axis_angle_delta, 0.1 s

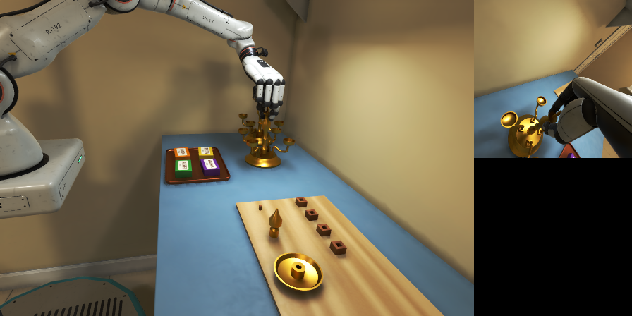R 771 151 176, 1 -6 -100, 38 -92 6, 8, tips 23 44 177, 22 84 178, 9 63 99, -14 59 88, -31 58 80. Base. Camera 393 -678 392, 29 87 -39, 95 -30 5

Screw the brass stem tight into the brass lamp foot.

position: 0.1 0.0 0.0; rotation: 0.09 1.00 0.01 0.3; gripper: 0.6; thumb: -1.2 0.3 0.0; index: 1.1 -0.2 0.0; middle: 0.0 0.0 0.0; ring: 0.0 0.0 0.0; little: 0.0 0.0 0.0
base: 0.0 0.0 0.0
